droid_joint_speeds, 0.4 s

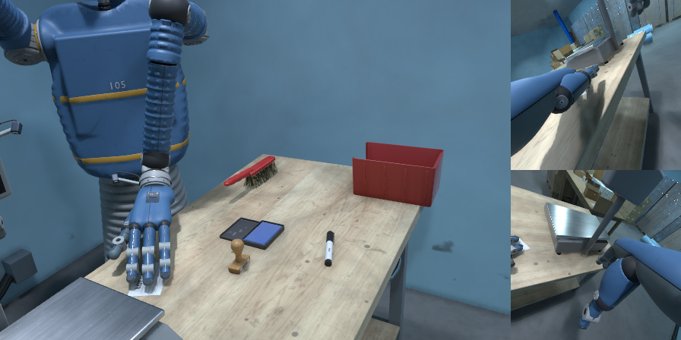R joints 128 3 -1 94 -7 4 5, 805 -290 960, 0 0 -100, 100 0 0, 154, tips 26 -17 196, 37 167 199, 7 168 200, -22 168 194. L joints 105 -11 16 100 15 51 -10, 709 21 775, 26 -12 -96, -96 5 -27, 43, tips 93 -165 119, 47 -224 160, 8 -245 162, -30 -231 156. Torso joints 330. Camera 1718 123 1439, -90 19 -39, 24 97 -8

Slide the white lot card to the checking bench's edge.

[0.00, 0.00, 0.00, 0.00, 0.00, 0.00, 0.00, 0.00, 0.000, 0.000, 0.000, 0.000, 0.000, 0.000, 0.000, 0.000, 0.000, 0.000, 0.000, 0.000, -0.09, -0.01, -0.02, -0.08, -0.02, 0.01, 0.00, 0.72, 0.000, 0.000, 0.000, 0.000, 0.000, 0.000, 0.000, 0.000, 0.000, 0.000, 0.000, 0.000, 0.000]
